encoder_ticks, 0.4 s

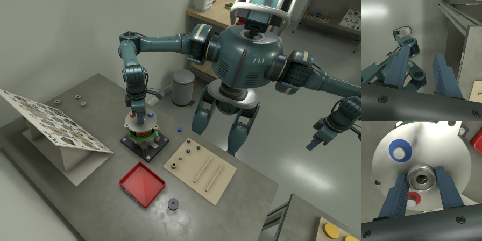R joints 94 55 -82 98 -86 101 99, 471 -284 188, 0 0 -100, 82 57 0, 37. L joints 119 99 -100 136 -79 106 -76, 262 375 181, -1 0 -100, 91 -41 -1, 32. Torso joints 406. Base. Camera 859 45 777, -59 -23 -77, -44 90 6
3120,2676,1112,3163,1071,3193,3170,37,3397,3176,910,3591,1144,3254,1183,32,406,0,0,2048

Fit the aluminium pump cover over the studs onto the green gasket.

3109,2679,1109,3170,1064,3181,3172,0,3397,3177,910,3591,1144,3254,1183,32,406,0,0,2048
